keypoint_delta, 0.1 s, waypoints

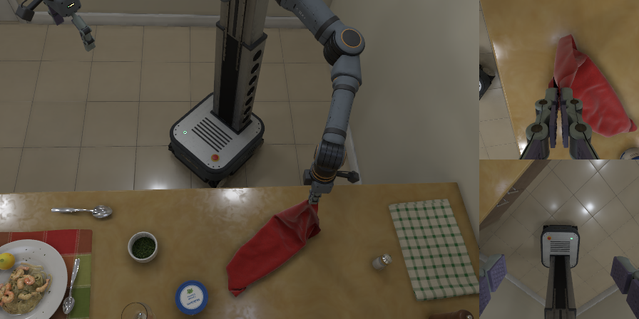R -342 769 718, 0 100 0, -75 0 66, 106. L 310 1085 436, 6 99 -10, -1 -10 -99, 2. Camera 1295, 7 89 45, 100 -8 0

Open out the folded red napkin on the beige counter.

R500500500501500500501500500 L489456486489494473498500481
